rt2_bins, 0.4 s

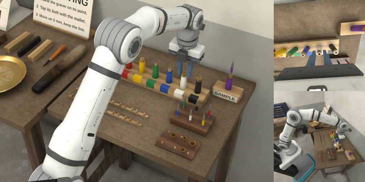R 519 -426 101, -1 0 -100, -59 -80 0, 24. Base. Camera -566 -135 1039, 73 -8 -68, -12 -99 -1

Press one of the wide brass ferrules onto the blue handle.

0 118 134 140 128 128 133 198 128 128 128
